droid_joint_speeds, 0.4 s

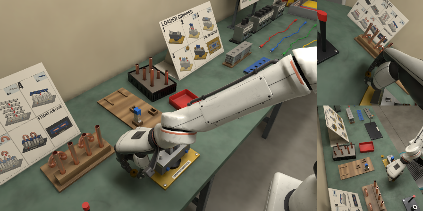R joints -18 7 124 -47 21 51, 593 141 44, -1 0 -100, 100 -5 -1, 9, tips 21 46 176, 22 88 177, 10 64 89, -14 61 79, -31 59 72. Torso joints 430. Base. Camera 314 508 724, 35 -67 -66, -88 -47 1

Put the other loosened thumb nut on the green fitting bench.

[0.01, -0.01, 0.01, 0.00, 0.00, 0.00, 1.00, 0.000, 0.000, 0.000, 0.000, 0.000, 0.000, 0.000, 0.000, 0.000, 0.000, 0.000, 0.000, 0.000, 0.000, 0.000, 0.000, 0.000, 0.000, 0.000]
